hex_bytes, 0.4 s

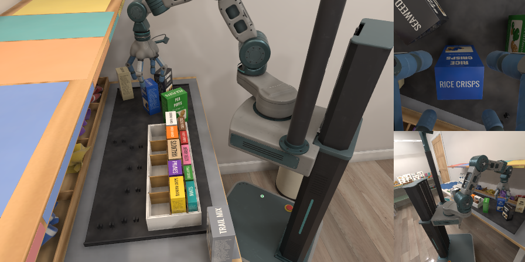R -206 531 1038, 0 100 0, -22 0 -98, 95, tips 0 -57 158, 56 0 158, 0 57 158, -57 0 158. Base. Camera 704, -1 62 79, 100 1 0

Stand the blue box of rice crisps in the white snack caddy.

7FF8018E98008007EA7CA8007FB7F78038007F88007FE7F87FF8007F8800800800
